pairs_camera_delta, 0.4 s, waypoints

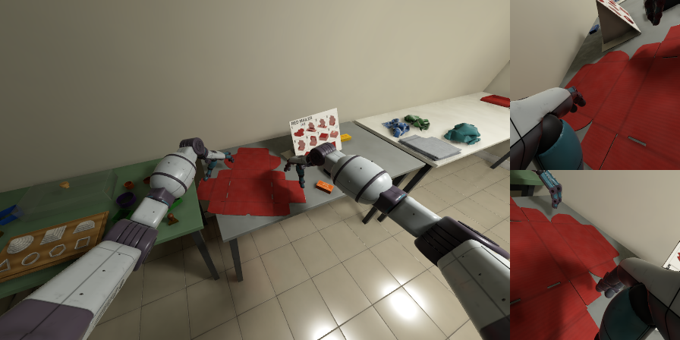R 215 36 930, 0 75 66, -44 -60 67, 119, tips 21 -14 152, 30 130 154, 6 130 155. L -205 9 991, -1 75 66, -61 52 -60, 119, tips 21 44 130, 30 -160 130, 6 -160 131. Base. Head 0 42. Camera 1516, 0 -74 -67

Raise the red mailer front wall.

R: position x=+18 y=-29 z=+52 rotation rx=+0.4 ry=-2.6 rz=-2.1 thumb thumb_x=+0 thumb_y=+0 thumb_z=+0 index index_x=+0 index_y=+0 index_z=+0 middle middle_x=+0 middle_y=+0 middle_z=+0 | L: position x=-29 y=-14 z=+9 rotation rx=+0.3 ry=-4.6 rz=-4.2 thumb thumb_x=+0 thumb_y=+0 thumb_z=+0 index index_x=+0 index_y=+0 index_z=+0 middle middle_x=+0 middle_y=+0 middle_z=+0 | base forward=+0 left=+0 turn_left=+0.0
